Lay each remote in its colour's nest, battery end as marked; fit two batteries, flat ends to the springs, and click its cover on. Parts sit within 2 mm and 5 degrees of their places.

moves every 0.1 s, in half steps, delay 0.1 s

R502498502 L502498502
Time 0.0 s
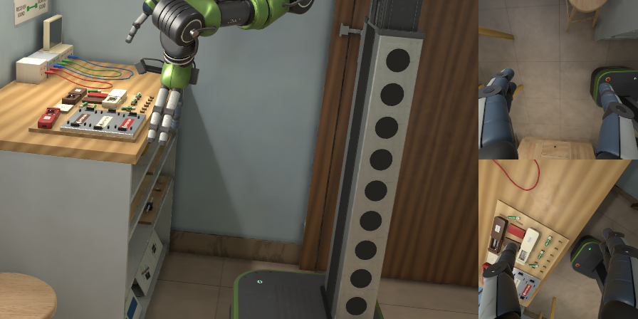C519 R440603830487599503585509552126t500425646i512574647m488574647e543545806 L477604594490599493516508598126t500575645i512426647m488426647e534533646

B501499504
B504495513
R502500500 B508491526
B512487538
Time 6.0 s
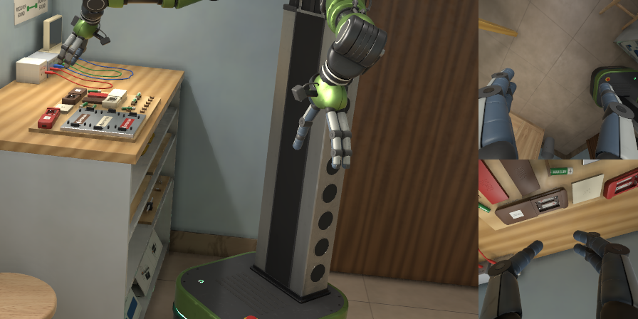C519 R385616782459591495493491401047t500467645i512531647m488531647e488548792 L552604580496599488453508588126t500575645i512426647m488426647e566533656

R505506529535434494500
R504508527536434492500
R504508527534434489500
R504510527534434487500
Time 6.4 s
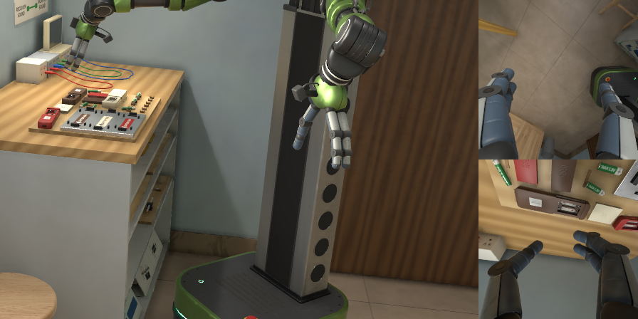C519 R386617787466594500533512406047t500467645i512531647m488531647e492548793 L552604580496599488453508588126t500575645i512426647m488426647e566533656

R503510529533434487500
R503510529531434485500
R503510529529434482500
R504512527528432480500
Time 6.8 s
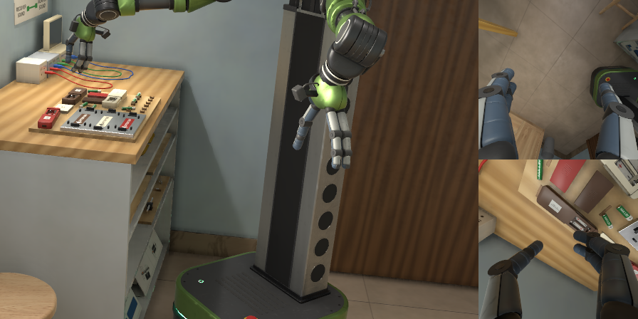C519 R387619791474596506569523431047t500467645i512531647m488531647e495548794 L552604580496599489453508588126t500575645i512426647m488426647e566533656

R504514527526432480500
R504516527524434478500
R502516527523434473500
R500520526521438469500
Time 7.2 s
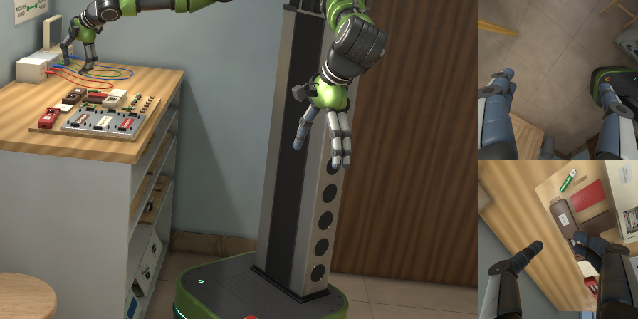C519 R388622796486598513595517473047t500467645i512531647m488531647e496548795 L552604580496599488453508588126t500575645i512426647m488426647e566533656

R500526524518444464500
R499532518513462470500
R500534510508478477500
R501526504
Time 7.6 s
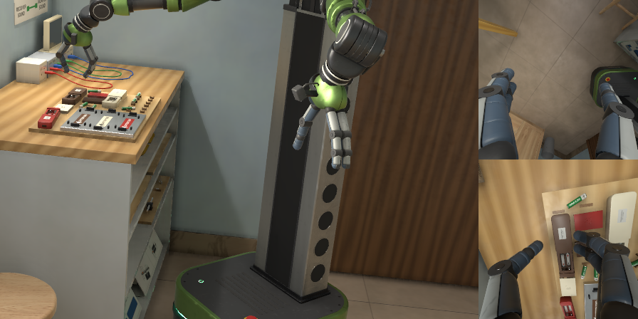C519 R388627799498598519600503495047t500467645i512531647m488531647e489548794 L552604580496599488453508588126t500575645i512426647m488426647e566533656

hold
hold
hold
hold
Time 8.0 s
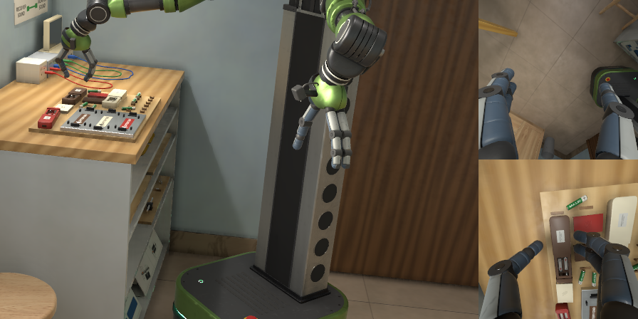C519 R388629799500598520600501496047t500467645i512531647m488531647e487548794 L552604580496599488453508588126t500575645i512426647m488426647e566533656

hold
R499500504
hold
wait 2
R503514494
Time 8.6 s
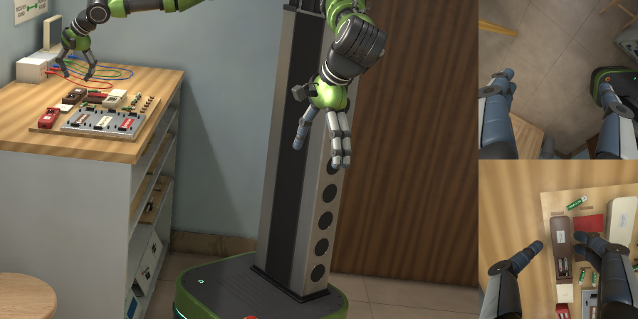C519 R388629799500598520600501496047t500467645i512531647m488531647e487548794 L552604580496599488453508588126t500575645i512426647m488426647e566533656

R504528488498500500500
R504540488
R501542492
R500542498
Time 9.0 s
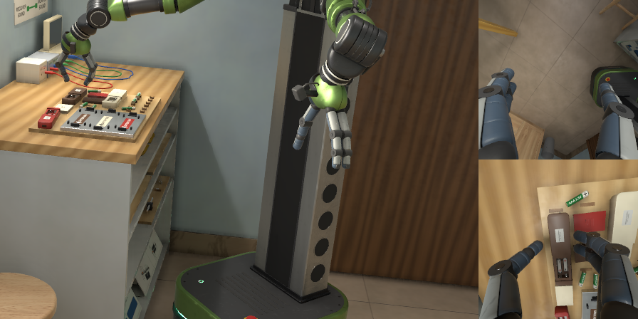C519 R388634797500598519600500496047t500467645i512531647m488531647e485547794 L552604580496599488453508588126t500575645i512426647m488426647e566533656

R502538500
R502530502
R502522502500500500500
hold
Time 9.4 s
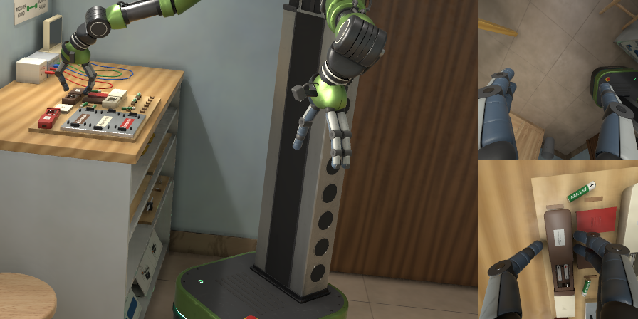C519 R388641797500598519600500496047t500467645i512531647m488531647e482547794 L552604580496599488453508588126t500575645i512426647m488426647e566533656

R502506502
hold
hold
hold
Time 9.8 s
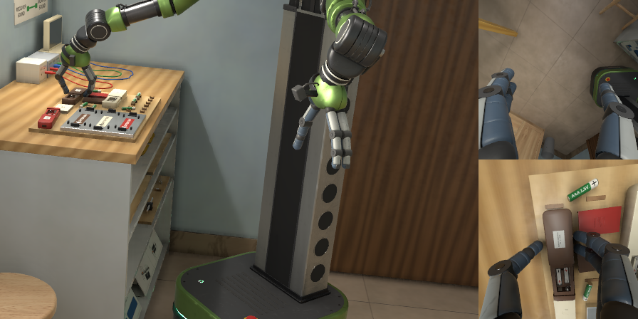C519 R388642797501598519600500496047t500467645i512531647m488531647e482547794 L552604580496599488453508588126t500575645i512426647m488426647e566533656

Rt500505500i500495500m500495500
hold
Ri500495500m500495500
Rt500505500i500495500m500495500
Rt500501500i500499500m500499500
Rt500507499i500495499m500495499
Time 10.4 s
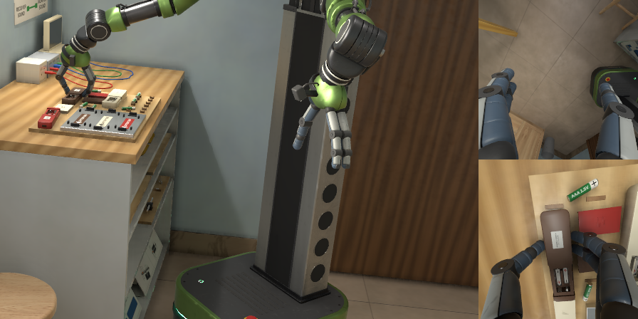C519 R388642797501598519600500496037t500473645i512526647m488527647e482547794 L552604580496599488453508588126t500575645i512426647m488426647e566533656

Rt500513496i500491497m500490497
Rt500517494i500487496m500487496
Rt500515495
Rt500516495i500486496m500486496
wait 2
R502486502
R502474498
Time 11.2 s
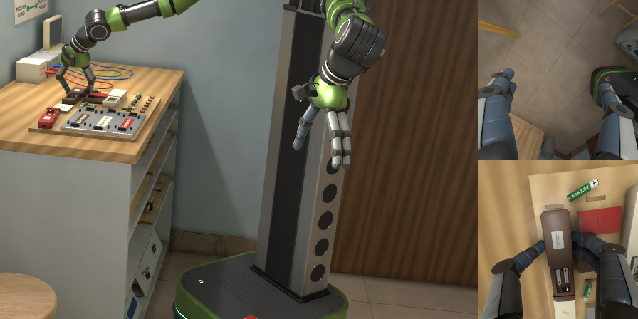C519 R388642797501598519600500496036t500474645i512526646m488527647e482547794 L552604580496599488453508588126t500575645i512426647m488426647e566533656

R507460481
R515454460
R523454431500502498500
R531462408
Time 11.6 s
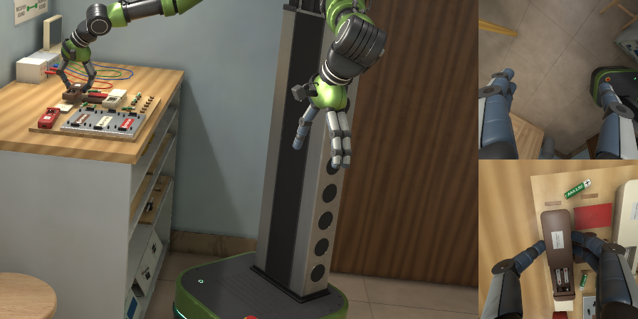C519 R390635793500598519600500496036t500474645i512526646m488527647e487548793 L552603580496599488453508588126t500575645i512426647m488426647e566533656

R534472392
R537480386
R537486386500502498500
R537488386
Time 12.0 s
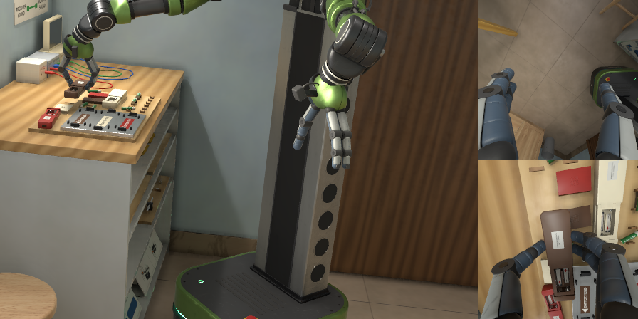C519 R396630774501598520600500495036t500474645i512526646m488527647e489548791 L552604580496599488453508588126t500575645i512426647m488426647e566533656

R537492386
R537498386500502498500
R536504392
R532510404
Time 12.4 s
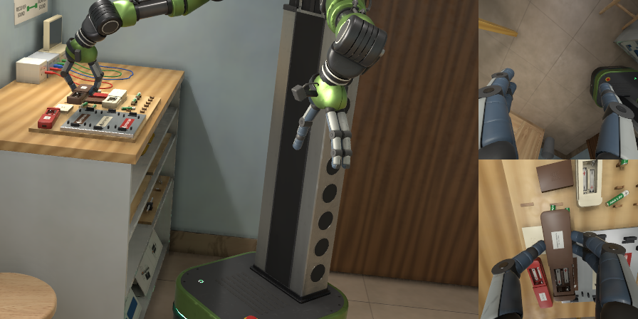C519 R402629753502598521600499494036t500474645i512526646m488527647e487547786 L552604580496599488453508588126t500575645i512426647m488426647e566533656

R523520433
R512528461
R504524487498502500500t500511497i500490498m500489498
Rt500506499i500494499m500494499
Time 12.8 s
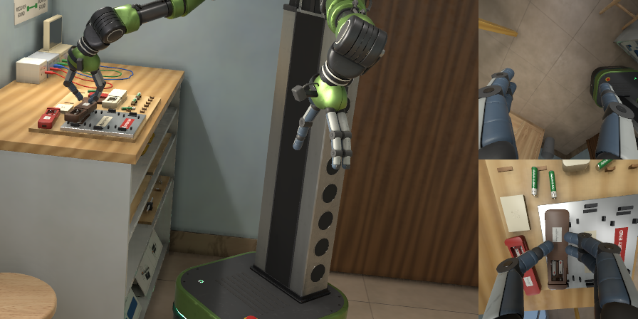C519 R406634741503598521600499493007t500489640i512513643m488513643e483546781 L552604579496599489453508588126t500575645i512426647m488426647e566533656

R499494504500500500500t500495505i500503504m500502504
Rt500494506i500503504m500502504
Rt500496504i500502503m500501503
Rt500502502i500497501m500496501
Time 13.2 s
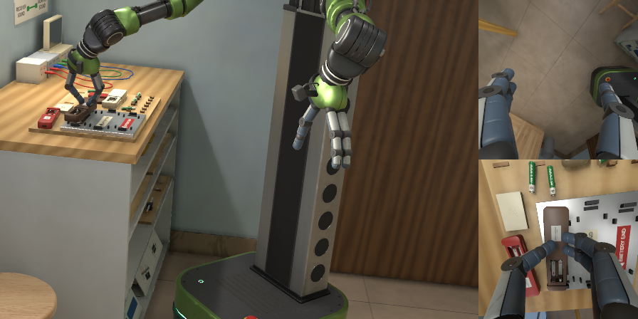C519 R406633742503598521600499493012t500485645i512515646m488514647e483546781 L552604580496599489453508588126t500575645i512426647m488426647e566533656

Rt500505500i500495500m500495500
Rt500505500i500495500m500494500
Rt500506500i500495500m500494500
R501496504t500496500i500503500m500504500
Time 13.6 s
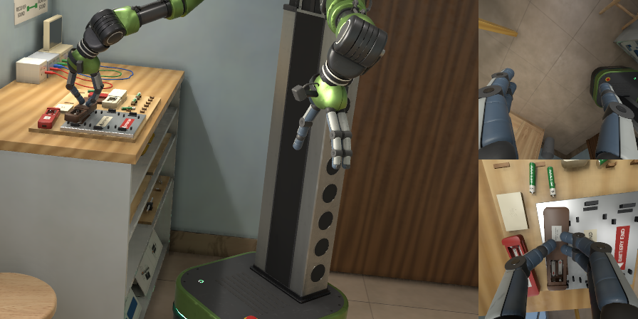C519 R406633742503598521600499493001t500491646i512509647m488508647e483546781 L552604580496599489453508588126t500575645i512426647m488426647e566533656

R501482504494500501500t500486500i500512500m500515499
R500466502487502504500t500478500i500521500m500521499
R498458502479504507500t500480500i500520500m500521500
R498462502470506509500i500514500
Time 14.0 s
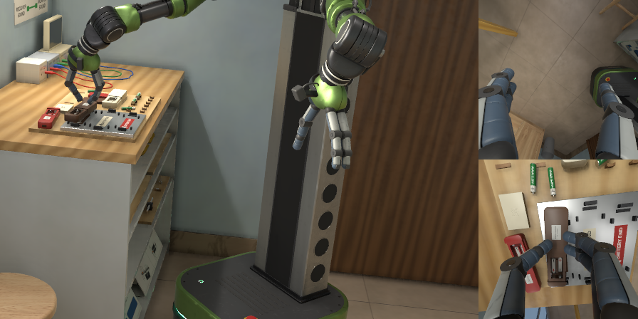C519 R406629741502599516600500493030t500475646i512523647m488523646e487547784 L552604580496599489453508588126t500575645i512426647m488426647e566533656

R498474502464508510500
R498484500462508510500
R498494500462508510500
R498506500466506509500
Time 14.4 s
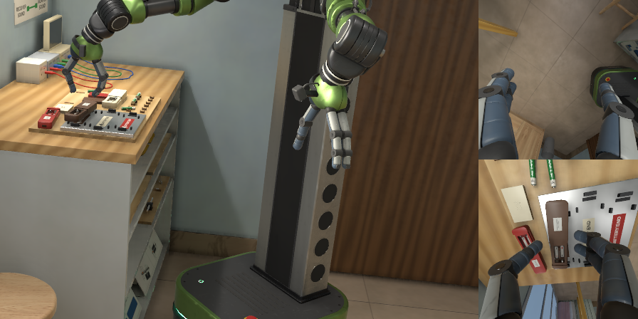C519 R405625741496600495599503488049t500466646i512533647m488533647e494548791 L552604580496599489453508588126t500575645i512426647m488426647e566533656

R498520500475504506500
R498530502485502504500
R500526502
hold
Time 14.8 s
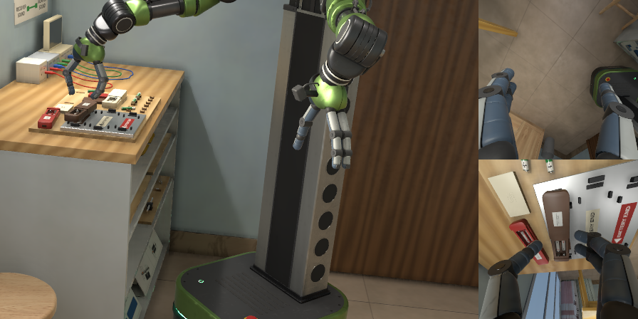C519 R405629740493598481599505485049t500466646i512533647m488533647e496548792 L552604580496599489453508588126t500575645i512426647m488426647e566533656

hold
hold
hold
hold
R500514502499500496500
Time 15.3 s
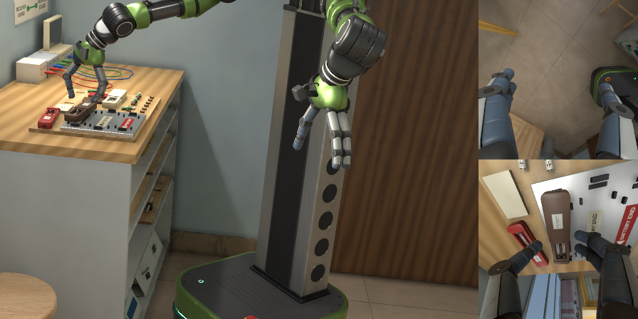C519 R405630740492598481599505485049t500466646i512533647m488533647e496548792 L552604580496599488453508588126t500575645i512426647m488426647e566533656

R500526502497500491500
R498534502497500491500
R500534502
R500528502
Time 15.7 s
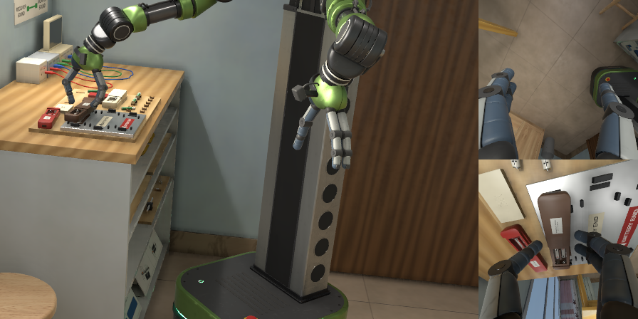C519 R405635740497598480599500485049t500466646i512533647m488533647e492548791 L552604580496599489453508588126t500575645i512426647m488426647e566533656

R501520504
R501510504
hold
hold
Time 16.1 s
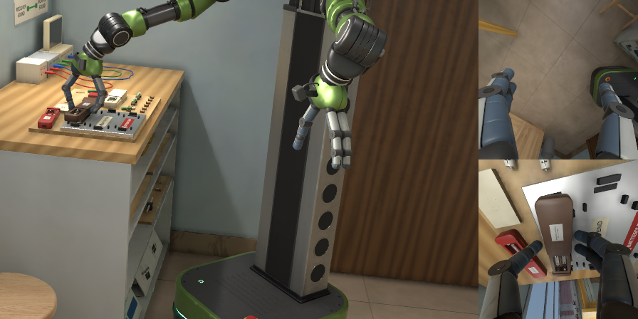C519 R405638740497598480599500485049t500466646i512533647m488533647e492548790 L552604580496599488453508588126t500575645i512426647m488426647e566533656

hold
Rt500505500i500495500m500495500
hold
Rt500506500i500495500m500495500
Rt500506500i500494500m500495500
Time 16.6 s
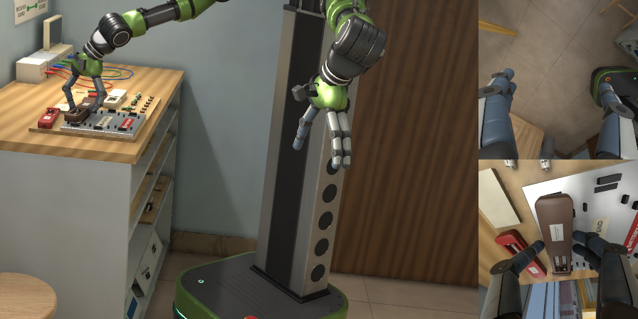C519 R405638740497598480599500485041t500471646i512529647m488529647e492548790 L552604580496599489453508588126t500575645i512426647m488426647e566533656

Rt500506500i500495500m500495500
Rt500502500i500499500m500499500
Rt500507497i500495498m500495498
Rt500514495i500490497m500490497
Rt500518494i500486496m500487496
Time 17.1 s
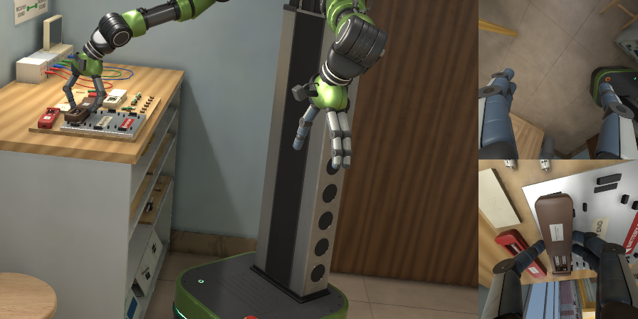C519 R405638740497598480599500485037t500474645i512527647m488527646e492548790 L552604580496599489453508588126t500575645i512426647m488426647e566533656

Rt500516495
Rm500487497
Ri500486496
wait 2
R500490502
R500478502
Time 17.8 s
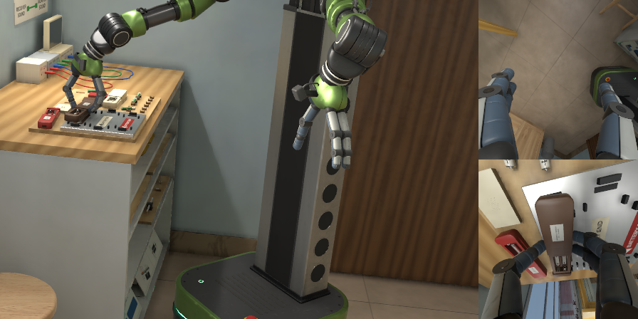C519 R405637740497598480599500485036t500474645i512527647m488527646e492548790 L552604580496599489453508588126t500575645i512426647m488426647e566533656

R502460500498498500500
R504452499498492498500
R505464495498486498500
R505488493498480498500
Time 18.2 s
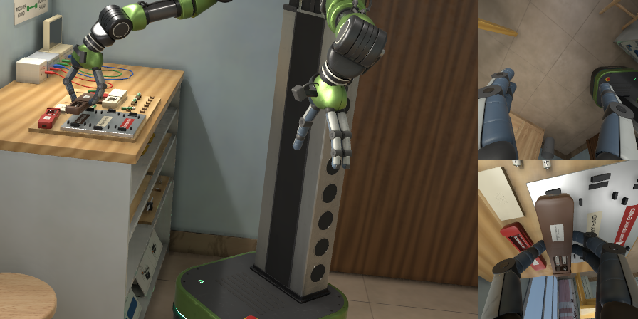C519 R406630739499598479600499490036t500474645i512527647m488527646e494548792 L552604580496599488453508588126t500575645i512426647m488426647e566533656

R505514493498484498500
R503528496
R500524500
hold
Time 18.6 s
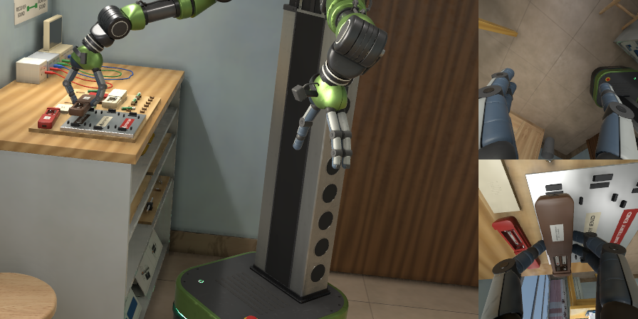C519 R406634738501598479600498496036t500474645i512527647m488527646e492548791 L552604580496599489453508588126t500575645i512426647m488426647e566533656

hold
hold
hold
hold
R502506502498500500500
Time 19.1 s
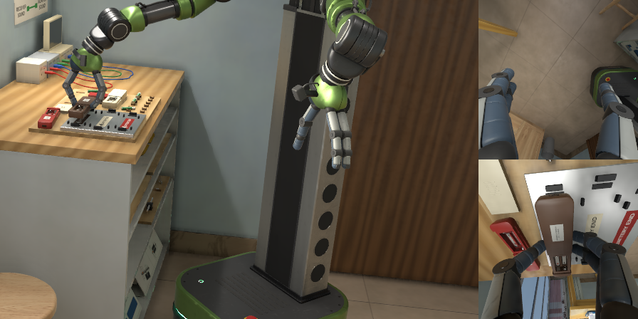C519 R406634738501598479600499496036t500474645i512527647m488527646e492548791 L552604580496599488453508588126t500575645i512426647m488426647e566533656

R503512505
R503516505
R502514502
hold
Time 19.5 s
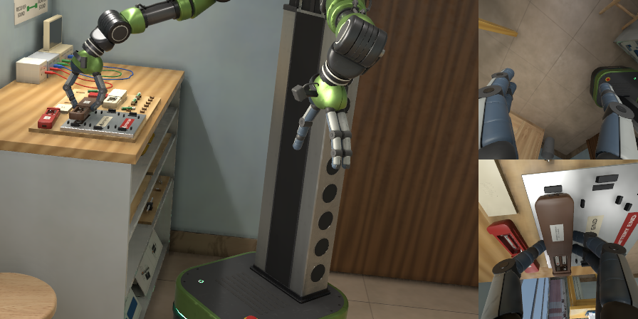C519 R406636738501598478600498496036t500474645i512527647m488527646e492548790 L552604580496599489453508588126t500575645i512426647m488426647e566533656

hold
hold
hold
R499502504
R499504504
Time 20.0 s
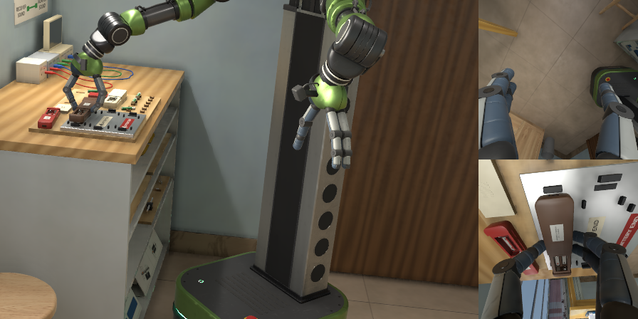C519 R406637738501598478600498496036t500474645i512527647m488527646e492548790 L552604580496599489453508588126t500575645i512426647m488426647e566533656

R499508504
R500508502
hold
hold
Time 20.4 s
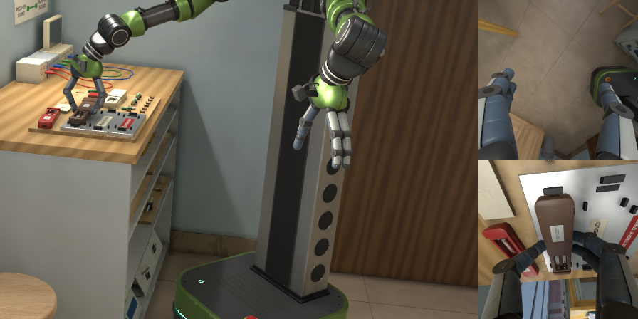C519 R406638738501598478600498496036t500474645i512527646m488527647e491548790 L552604580496599489453508588126t500575645i512426647m488426647e566533656

hold
R500502500498502500500
hold
hold
hold
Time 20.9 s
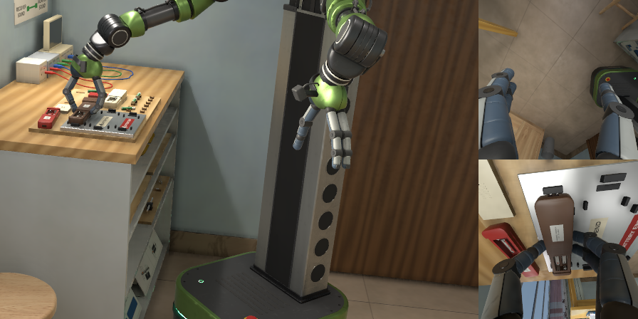C519 R406639738501597478600498495036t500474645i512527646m488527647e491548790 L552604580496599489453508588126t500575645i512426647m488426647e566533656

R500498500
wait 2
R500500502
R500502502t500511497i500490498m500490497
Rt500504499i500496499m500496499
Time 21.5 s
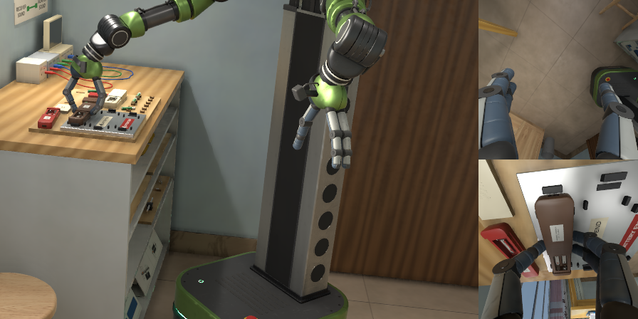C519 R406639738501597477600498495036t500474645i512527646m488527647e491548790 L552604580496599488453508588126t500575645i512426647m488426647e566533656

Rt500499500i500501500m500501500
Rt500498500i500502500m500502500
Rt500498500i500502500m500502500
hold
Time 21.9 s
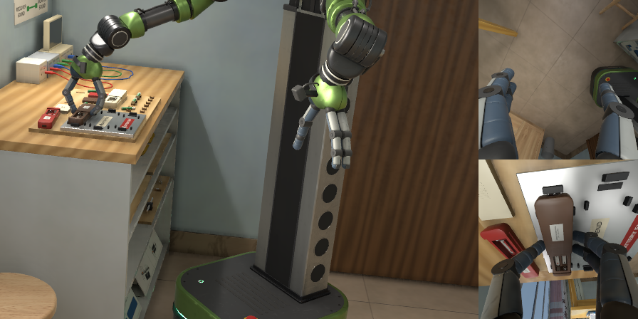C519 R406639738501597477600498495040t500472645i512529647m488529647e491548790 L552604580496599489453508588126t500575645i512426647m488426647e566533656

hold
Rt500499500
hold
Rt500499500
hold
Rt500499500
R502496502
R501478504
R504460511501500506500
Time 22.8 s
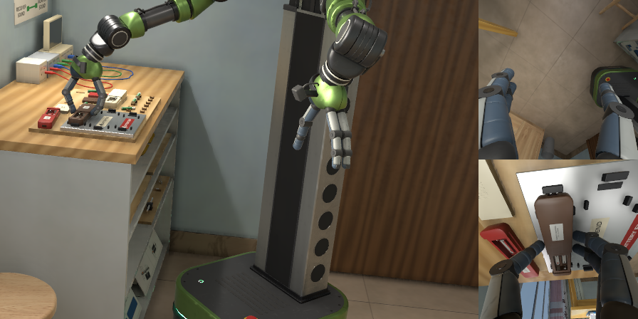C519 R406639738501597477600498495043t500470645i512529647m488530647e491548790 L552604580496599489453508588126t500575645i512426647m488426647e566533656

R510454540502502525500
R521460570503506545500
R525472583502506551500
R525480581500506549500
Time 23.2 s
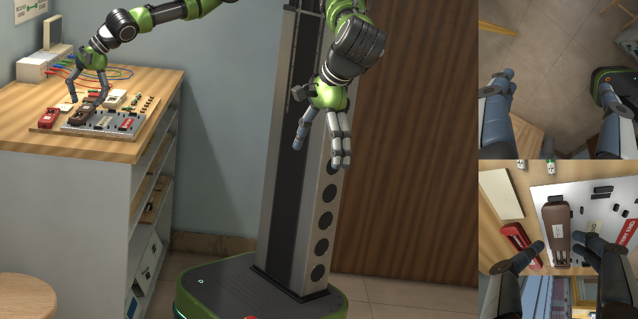C519 R408631747480596479598519492043t500469645i512530647m488530647e505548798 L552604580496599489453508588126t500575645i512426647m488426647e566533656

R522488575501504543500t500499500i500501500m500501500
R525494583504504537500t500494500i500505500m500505500
R528496600509504532500
R529496610516504517500
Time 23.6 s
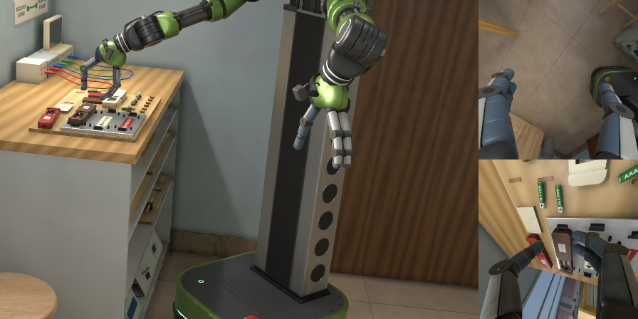C519 R411629759460590481592539490048t500467645i512532647m488532647e519546805 L552604580496599489453508588126t500575645i512426647m488426647e566533656

R527496606522504500500i500502500m500502500
R522498599527504484500
R517500584527504474500
R511500569526504468500
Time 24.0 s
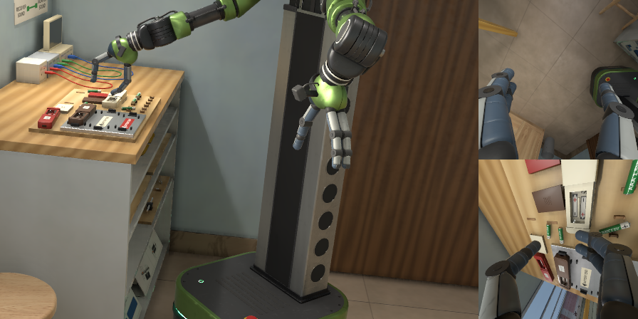C519 R416629780462593496592538494054t500464645i512534647m488534647e526545803 L553604580496599488453508588126t500575645i512426647m488426647e566533656

R509502558524504465500
R509504558525504459500
R512510563528504452500
R509516556526502454500
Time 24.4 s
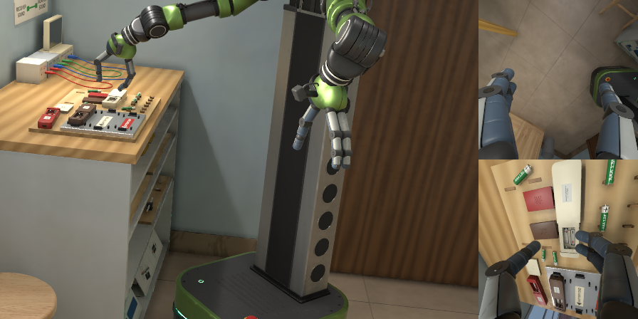C519 R417630789481598509598519495054t500464645i512534647m488534647e522546800 L552604579496599489453508588126t500575645i512426647m488426647e566533656

R508526540518500466500
R504526523511500482500
R502518511
hold
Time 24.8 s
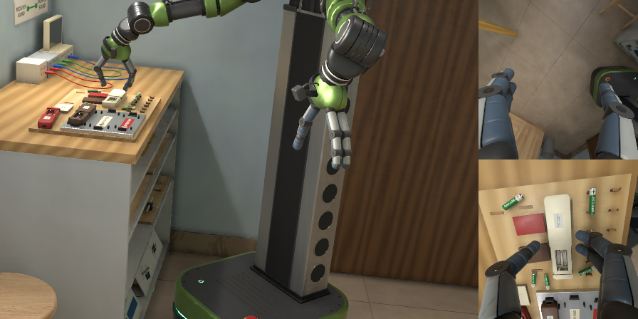C519 R419634796500598520600501496054t500464645i512534647m488534647e515547798 L552604580496599488453508588126t500575645i512426647m488426647e566533656

hold
hold
hold
R500518502
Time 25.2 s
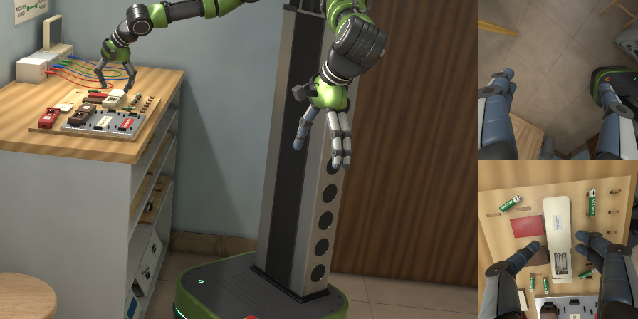C519 R419634796500598521600501496054t500464645i512534647m488534647e515547798 L552604580496599489453508588126t500575645i512426647m488426647e566533656

R500536502498502498500
R502542500
R502534500
R502520502
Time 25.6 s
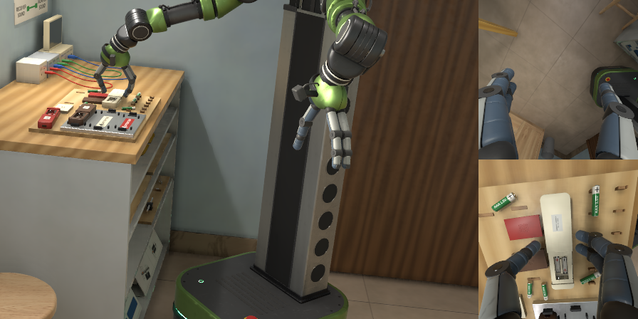C519 R419640796502598520600499495054t500464645i512534647m488534647e512548798 L552604580496599489453508588126t500575645i512426647m488426647e566533656

hold
hold
hold
Rt500504500i500496500m500496500
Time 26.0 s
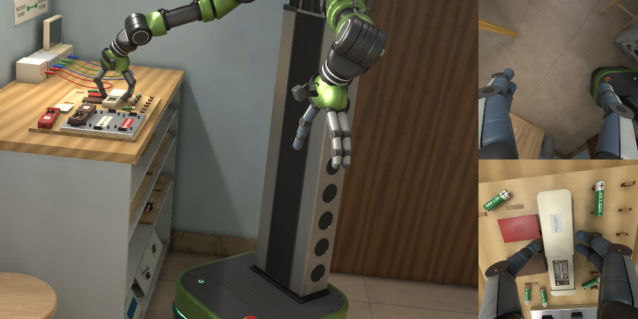C519 R419641796501598520600500495054t500464645i512534647m488534647e512548797 L552604580496599488453508588126t500575645i512426647m488426647e566533656

R500500502t500505500i500495500m500495500
Ri500495500m500495500
Rt500505500i500495500m500495500
Rt500505500i500495500m500495500
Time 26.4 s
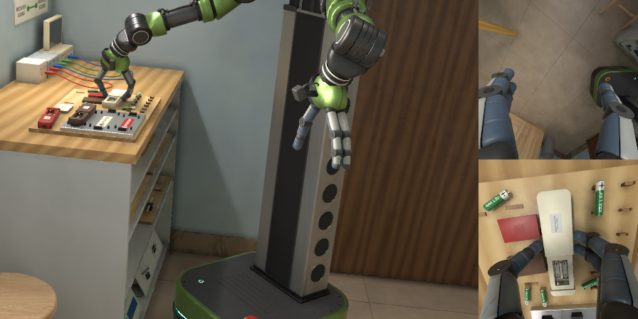C519 R419642796501598520600500495043t500469645i512529647m488529647e512548797 L552604580496599489453508588126t500575645i512426647m488426647e566533656

Rt500501500i500495500m500495500
Rt500503499i500497499m500497499
Rt500510497i500493498m500493498
Rt500517495i500489497m500489497
Rt500517495i500488497
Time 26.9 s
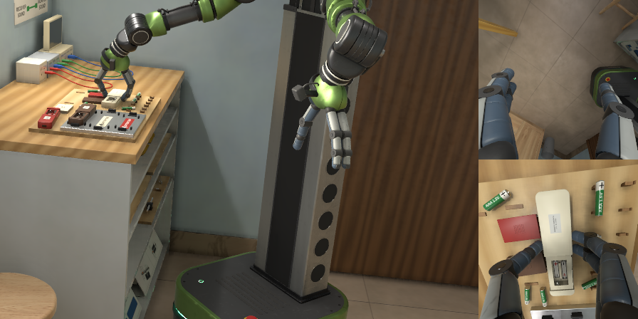C519 R419642796501598520600500495040t500470645i512528646m488528646e512548797 L552604580496599489453508588126t500575645i512426647m488426647e566533656

Ri500487497m500487497
hold
hold
R502488502
R500474498
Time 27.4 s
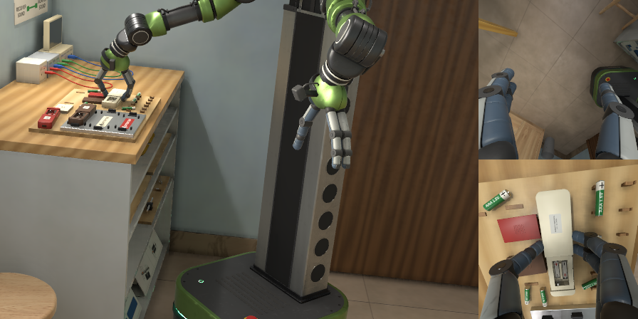C519 R419641796501598520600500495040t500471644i512528646m488528646e512548798 L552604580496599488453508588126t500575645i512426647m488426647e566533656

R501460480
R501454456
R504456426
R506464402
